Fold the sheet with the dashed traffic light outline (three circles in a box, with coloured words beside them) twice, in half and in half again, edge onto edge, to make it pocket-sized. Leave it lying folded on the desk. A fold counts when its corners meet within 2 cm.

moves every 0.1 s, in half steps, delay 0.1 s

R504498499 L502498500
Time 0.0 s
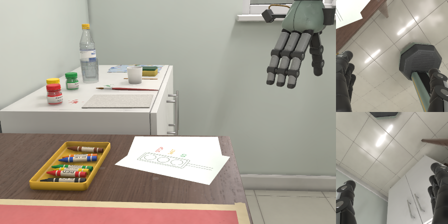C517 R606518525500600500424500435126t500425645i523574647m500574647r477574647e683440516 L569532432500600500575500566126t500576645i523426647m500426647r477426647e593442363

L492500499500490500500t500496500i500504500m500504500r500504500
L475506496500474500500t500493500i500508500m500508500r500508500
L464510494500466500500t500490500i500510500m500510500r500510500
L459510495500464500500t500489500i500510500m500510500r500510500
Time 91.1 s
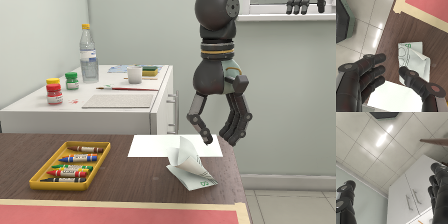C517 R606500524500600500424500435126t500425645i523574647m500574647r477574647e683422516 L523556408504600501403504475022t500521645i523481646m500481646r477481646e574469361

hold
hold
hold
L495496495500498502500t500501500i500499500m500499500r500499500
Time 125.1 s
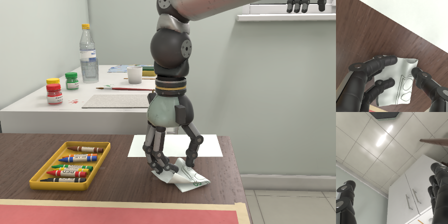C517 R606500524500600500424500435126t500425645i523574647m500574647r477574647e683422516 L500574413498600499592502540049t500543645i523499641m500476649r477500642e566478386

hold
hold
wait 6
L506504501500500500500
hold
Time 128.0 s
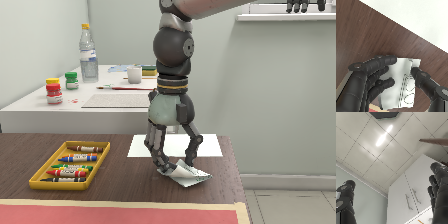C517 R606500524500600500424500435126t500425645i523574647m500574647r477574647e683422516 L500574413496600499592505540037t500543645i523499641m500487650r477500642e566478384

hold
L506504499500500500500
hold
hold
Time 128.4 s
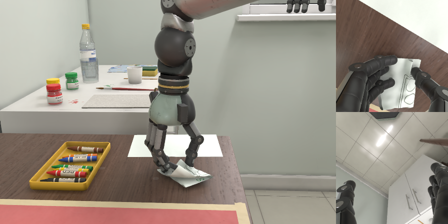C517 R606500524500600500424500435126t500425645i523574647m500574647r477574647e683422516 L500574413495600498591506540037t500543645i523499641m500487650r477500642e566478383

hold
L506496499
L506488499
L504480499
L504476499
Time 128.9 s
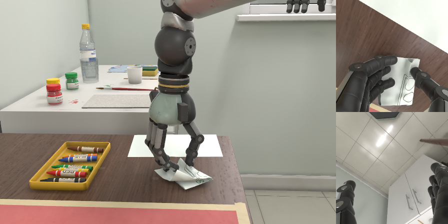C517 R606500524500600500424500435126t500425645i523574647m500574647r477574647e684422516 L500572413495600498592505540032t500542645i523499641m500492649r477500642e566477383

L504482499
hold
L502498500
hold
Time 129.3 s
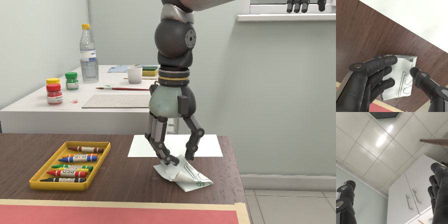C517 R606500524500600500424500435126t500425645i523574647m500574647r477574647e684422516 L500570413495600498592505540031t500541645i523499641m500493649r477500642e566477383

hold
hold
L503474495502500498500t500493500i500492503m500496500r500492503
L505450493503500493500t500488500i500476506m500477499r500476505
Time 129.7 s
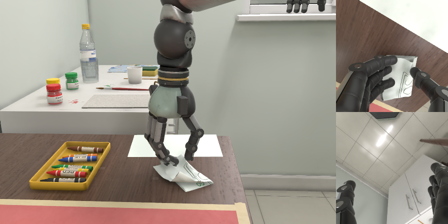C517 R606500524500600500424500435126t500425645i523574647m500574647r477574647e684422516 L500568412496600499592504540030t500540645i523498642m500492649r477498642e566476383

L510448490503500493500t500493500i500471505m500480498r500470505
L520458486t500500499m500478497r500478502
L532472484t500506499i500481500m500484498r500480500e511482470
L540482487t500510500i500485500m500485499r500485500
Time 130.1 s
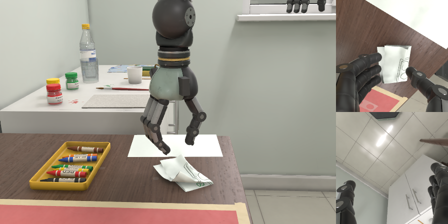C517 R606500524500600500424500435126t500425645i523574647m500574647r477574647e684422516 L504559410499600500592501540049t500536645i523469647m500468647r477470647e568472377

R504498499 L529492493t500511500i500485500m500486500r500485500
Lt500509500r500490500
hold
hold
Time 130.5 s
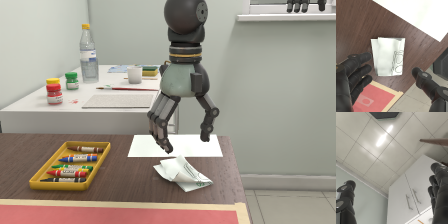C517 R606500524500600500424500435126t500425645i523574647m500574647r477574647e684422516 L507559409499600500592501540072t500546645i523455647m500455647r477456647e569472373

L510500490500498500500t500498500i500502500m500502500r500502500
L517504481500496500500t500494500i500506500m500506500r500506500
L516506479500496500500t500490500i500509500m500509500r500509500
L516506479500496500500t500488500i500511500m500511500r500511500
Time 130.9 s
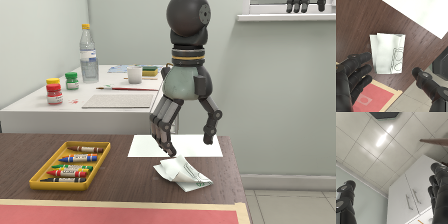C517 R606500524500600500424500435126t500425645i523574647m500574647r477574647e684422516 L509560406500600500591500542064t500542645i523460647m500460647r477460647e570473370

L516506479t500497500i500502500m500502500r500502500
L515506479500496500500t500493499i500504499m500504499r500504499
L515506479t500499500i500502500m500502500r500502500
L515506481498498500500t500495500i500505500m500505500r500505500
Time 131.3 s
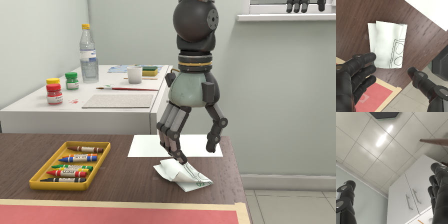C517 R606500524500600500424500435126t500425645i523574647m500574647r477574647e684422516 L512562401500600500590500544051t500535645i523466647m500465646r477466646e573474364

L512502488498498500500t500499500i500501500m500501500r500501500
Lt500489498i500505499m500505499r500505499
Lt500499500i500502500m500501500r500501500
L502498500t500497500i500502500m500502500r500502500
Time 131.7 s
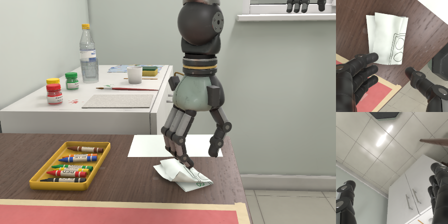C517 R606500524500600500424500435126t500425645i523574647m500574647r477574647e684422516 L513563400500600499589501545042t500529644i523470646m500469646r477469646e573474363

Lt500503501
hold
L503498504t500499500i500503500m500503500r500502500
L498498513t500498500i500501500m500501500r500501500
L495500519500500502500t500493499i500503500m500503500r500503500
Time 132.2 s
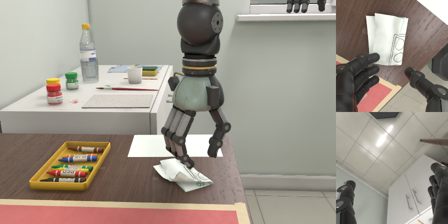C517 R606500524500600500424500435126t500425645i523574647m500574647r477574647e683422516 L513563401500600499589501545041t500530645i523471646m500471646r477471646e573474364

L496502521t500499500i500501500r500502500
L495504519t500496499i500503500r500502500
L495506517t500502500i500501500
L499508514
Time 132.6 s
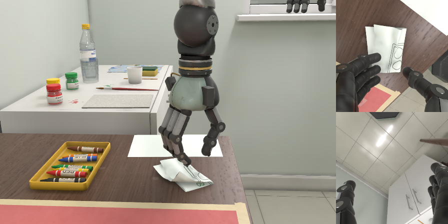C517 R606500524500600500424500435126t500425645i523574647m500574647r477574647e684422516 L511564405499600499589501545036t500527644i523473646m500473646r477473646e571474368

L502512510502498502500i500499500
L501516504
L502516500500500500500
L504514497
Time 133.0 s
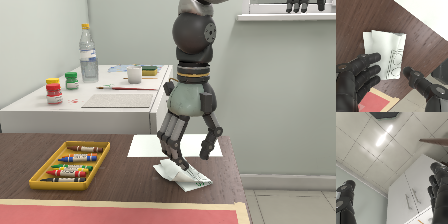C517 R606500524500600500424500435126t500425645i523574647m500574647r477574647e684422516 L511568406499600500589501546038t500529644i523473646m500473646r477473646e570475369

L503512495
L504510491
L504508491
L503508493
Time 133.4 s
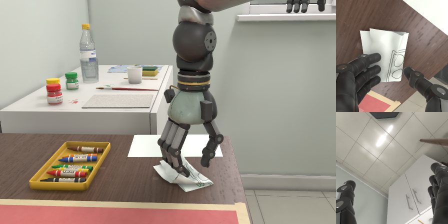C517 R606500524500600500424500435126t500425645i523574647m500574647r477574647e684422516 L511571405499600499589501546038t500529644i523473646m500473646r477473646e571476369

L501508496
L501504496
L504500497
hold
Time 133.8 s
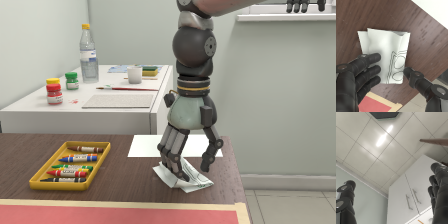C517 R606500524500600500424500435126t500425645i523574647m500574647r477574647e684422516 L510573404499600500589501546038t500529644i523473646m500473646r477473646e571477369

hold
hold
Lt500496500
hold
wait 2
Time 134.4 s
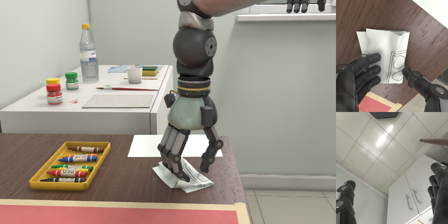C517 R606500524500600500424500435126t500425645i523574647m500574647r477574647e684422516 L511573404499600500589501546034t500525644i523473646m500473646r477473646e571477369

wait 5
L502500500
L502502500
L504504499
L504504501
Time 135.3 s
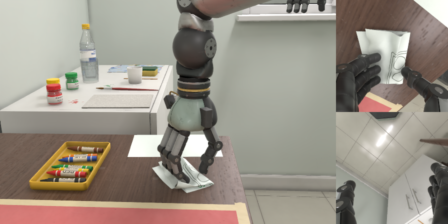C517 R606500524500600500424500435126t500425645i523574647m500574647r477574647e684422516 L511574404499600499589501546034t500525644i523473646m500473646r477473646e571477369

L502504502
L502502500
L504500499
L504500499
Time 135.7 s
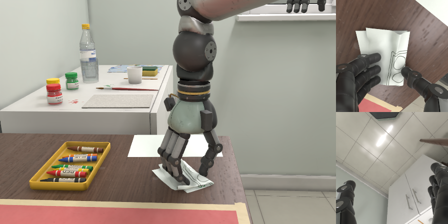C517 R606500524500600500424500435126t500425645i523574647m500574647r477574647e684422516 L511574404499600500589501546034t500525644i523473646m500473646r477473646e571477369

hold
L502500500
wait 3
L504500499498500502500
L504500499499500504500
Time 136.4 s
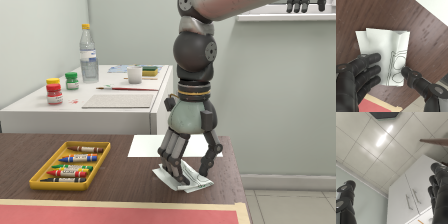C517 R606500524500600500424500435126t500425645i523574647m500574647r477574647e683422516 L511575404498600499589503546034t500525644i523473646m500473646r477473646e571477369

Lt500499501
Lt500499502
hold
Lt500499502
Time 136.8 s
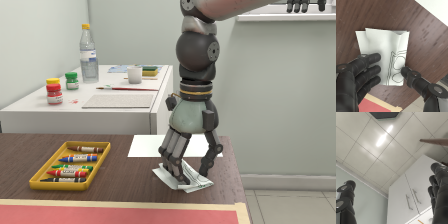C517 R606500524500600500424500435126t500425645i523574647m500574647r477574647e683422516 L511574404497600499589503546033t500524645i523473646m500473646r477473646e571477368

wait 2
Lt500501499
hold
Lt500502497
hold
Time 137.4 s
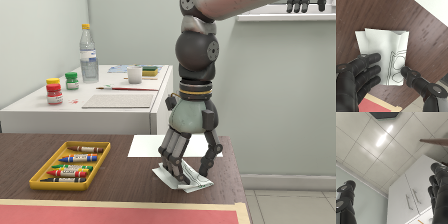C517 R606500524500600500424500435126t500425645i523574647m500574647r477574647e683422516 L511574404497600499589503546034t500524645i523473646m500473646r477473646e571477368

hold
hold
Lt500500501
hold
L502500500500500498500t500499502
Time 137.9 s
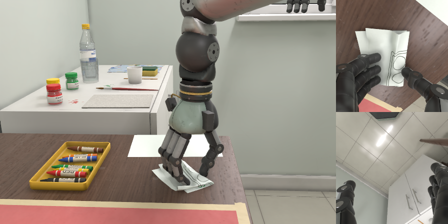C517 R606500524500600500424500435126t500425645i523574647m500574647r477574647e683422516 L511575404497600499589504546034t500526643i523473646m500473646r477473646e571477368

L502500500t500498502
Lt500497503
Lt500497503
Lt500497502
